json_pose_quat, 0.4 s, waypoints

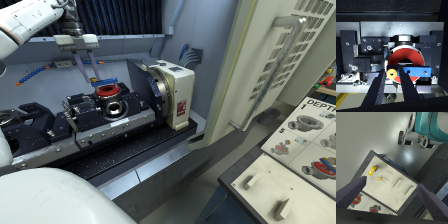R 311 -284 1266, 0 0 -100, 0 100 0, 128. L 393 600 1203, 0 0 -100, 95 -31 0, 33. Base. Camera 144 45 1387, 68 42 -60, 52 -85 0
{"right": {"position": [0.311, -0.284, 1.266], "rotation": [0.000, 0.000, -1.000, 0.000], "gripper": 0.128}, "left": {"position": [0.393, 0.600, 1.203], "rotation": [0.002, -0.809, -0.588, -0.001], "gripper": 0.033}, "base": [0.000, 0.000, 0.000]}

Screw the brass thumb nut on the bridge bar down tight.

{"left": {"rotation": [0.003, -0.447, -0.895, -0.002]}}
